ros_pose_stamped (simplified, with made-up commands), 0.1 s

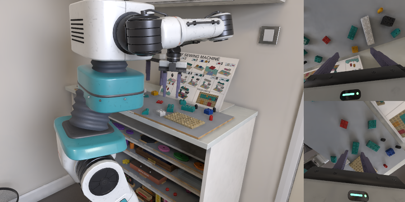R 390 92 92, 0 0 -100, 77 -64 0, 50. L 459 361 98, 0 0 -100, -10 100 0, 128. Base. Camera -243 -771 395, 50 81 -30, 86 -51 5
right_pose: {position: {x: 0.3896, y: 0.0918, z: 0.0924}, orientation: {x: 0.906, y: 0.424, z: -0.002, w: 0.002}}
right_gripper: {position: 0.0499}
left_pose: {position: {x: 0.4589, y: 0.3611, z: 0.0984}, orientation: {x: -0.049, y: 0.999, z: 0.000, w: 0.000}}
left_gripper: {position: 0.1280}
base: {forward: 0.0000, left: 0.0000, turn_left: 0.000}

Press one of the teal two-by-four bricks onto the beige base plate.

right_pose: {position: {x: 0.3906, y: 0.0928, z: 0.0863}, orientation: {x: 0.906, y: 0.424, z: -0.002, w: 0.002}}
left_pose: {position: {x: 0.4590, y: 0.3612, z: 0.0983}, orientation: {x: -0.049, y: 0.999, z: 0.000, w: 0.000}}
